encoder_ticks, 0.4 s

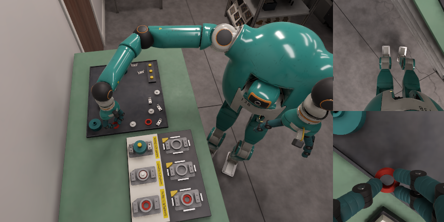R joints 59 82 -48 76 -90 87 16, 478 -518 61, -1 -1 -100, -99 15 1, 12, tips 0 -16 145, 12 14 146, -12 14 147. L joints 109 52 -53 109 -66 109 -2, 362 85 307, 0 0 -100, 0 -100 0, 126, tips 0 75 145, 12 -74 147, -12 -74 147. Torso joints 470. Base. Camera 779 -90 916, -47 -26 -85, -49 87 1
2723,2984,1496,2917,1024,3033,2235,12,0,-16,145,12,14,146,-12,14,147,3286,2638,1448,3287,1295,3292,2021,126,0,75,145,12,-74,147,-12,-74,147,470,0,0,2048

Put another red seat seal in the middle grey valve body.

2729,2987,1498,2917,1027,3042,2235,0,0,-9,143,12,9,144,-12,8,145,3286,2638,1448,3287,1295,3292,2021,126,0,75,145,12,-74,147,-12,-74,147,470,0,0,2048
